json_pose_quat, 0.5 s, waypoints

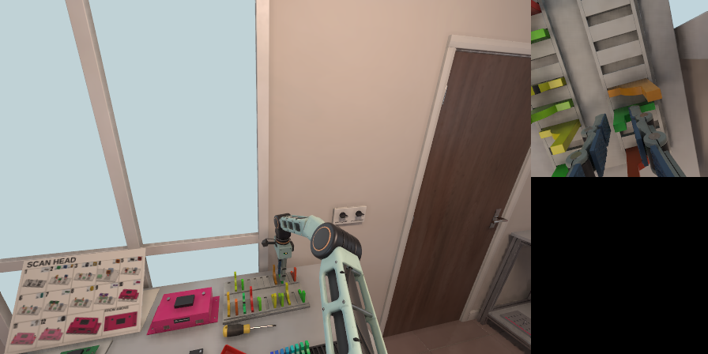R 677 -91 75, 0 0 -100, 100 0 0, 27. Base. Camera 12 117 757, 94 -18 -28, -19 -98 0
{"arm": {"position": [0.677, -0.091, 0.075], "rotation": [0.000, -0.708, -0.707, 0.000], "gripper": 0.027}, "base": [0.000, 0.000, 0.000]}

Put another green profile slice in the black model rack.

{"arm": {"position": [0.677, -0.091, 0.076], "rotation": [0.000, -0.713, -0.702, 0.000], "gripper": 0.009}}
